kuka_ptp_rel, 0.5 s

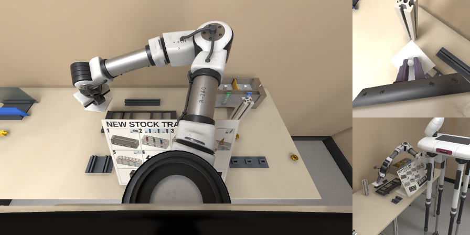R joints 21 107 -95 122 -102 59 58, 621 348 152, 31 38 -87, 78 -63 0, 15. Torso joints 686. Base. Head 0 57. Camera 240 0 613, 54 0 -84, 0 -100 0

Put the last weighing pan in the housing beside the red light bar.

PTP_REL {A1 5.19, A2 -2.54, A3 0.71, A4 -12.67, A5 9.38, A6 -2.44, A7 -23.75}
GRIP(0.0)
SET_torso({t1 -1.3})
